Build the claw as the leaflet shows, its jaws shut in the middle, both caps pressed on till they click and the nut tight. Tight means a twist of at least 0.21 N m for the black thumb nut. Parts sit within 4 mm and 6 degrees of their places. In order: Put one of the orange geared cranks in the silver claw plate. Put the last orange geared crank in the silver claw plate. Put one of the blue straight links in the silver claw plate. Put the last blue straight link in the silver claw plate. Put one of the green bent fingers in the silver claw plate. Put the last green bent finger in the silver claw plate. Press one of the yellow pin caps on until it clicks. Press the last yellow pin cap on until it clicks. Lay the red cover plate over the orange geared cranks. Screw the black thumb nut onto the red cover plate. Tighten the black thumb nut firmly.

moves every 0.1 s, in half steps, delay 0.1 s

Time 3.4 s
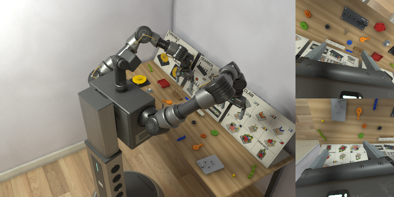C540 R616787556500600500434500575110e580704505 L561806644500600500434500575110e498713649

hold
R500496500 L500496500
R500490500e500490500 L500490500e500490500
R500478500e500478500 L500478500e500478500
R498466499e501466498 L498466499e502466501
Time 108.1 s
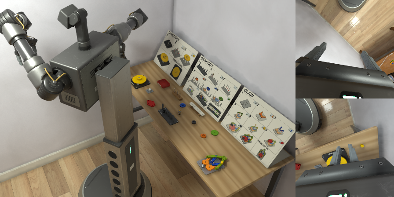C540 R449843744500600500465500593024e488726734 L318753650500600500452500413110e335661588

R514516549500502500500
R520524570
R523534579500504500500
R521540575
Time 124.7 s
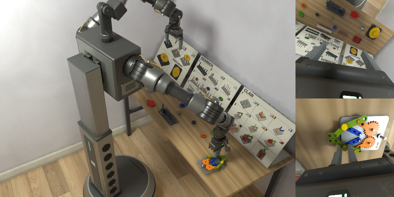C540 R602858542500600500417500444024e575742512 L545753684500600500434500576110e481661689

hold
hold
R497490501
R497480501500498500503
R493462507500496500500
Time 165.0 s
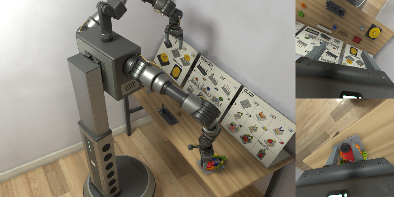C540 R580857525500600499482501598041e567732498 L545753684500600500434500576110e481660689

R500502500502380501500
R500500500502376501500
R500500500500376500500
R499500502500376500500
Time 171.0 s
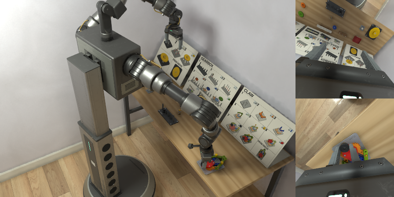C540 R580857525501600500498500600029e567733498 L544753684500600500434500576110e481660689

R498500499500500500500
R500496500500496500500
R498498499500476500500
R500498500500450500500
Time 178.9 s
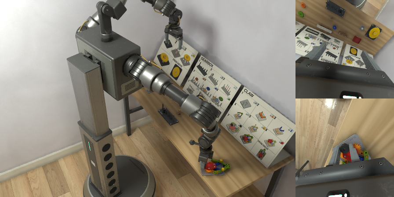C540 R580858525500600500538500592028e566734498 L544753684500600500434500576110e481660689

hold
R499492502
R499486502
R501476503
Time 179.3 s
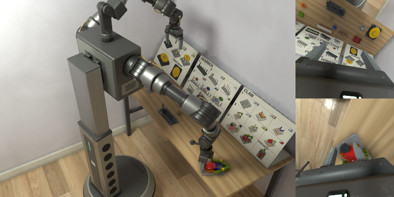C540 R580858525500600500539500592050e566733497 L545753684500600500434500576110e481660689

R505468503500500500508
R511456509
R518446516500500500519
R524440522
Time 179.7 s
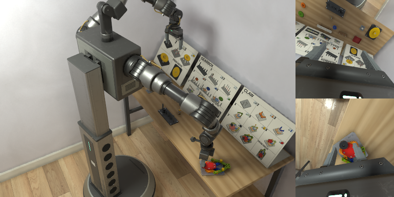C540 R581851526500600500539500592051e565729495 L545753684500600500434500576110e481660689

R530438527500500500511
R529444526
R525452523499500502503
R518464516
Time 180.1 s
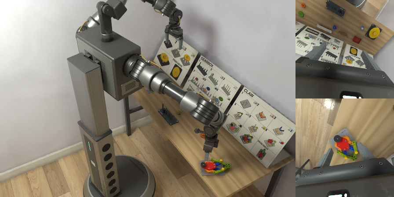C540 R586840530500600500539500592077e564724494 L545753684500600500434500576110e481660689

R511478512
R504490505
R501496503
hold
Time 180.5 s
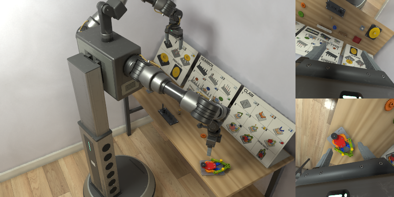C540 R589834533500600500539500592080e564724494 L545753684500600500434500576110e481660689

hold
hold
hold
hold
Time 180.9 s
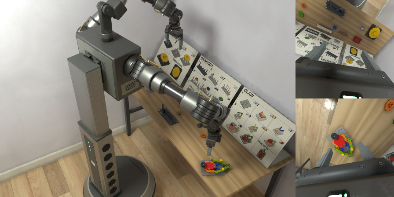C540 R589833533500600500539500592080e564723494 L545753684500600500434500576110e481660689

hold
hold
hold
hold
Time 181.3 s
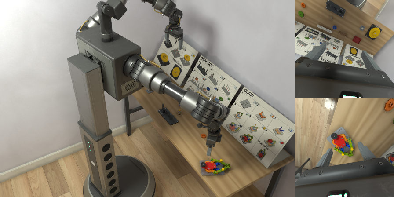C540 R589833533500600500539500592080e564723494 L545753684500600500434500576110e481660689

done
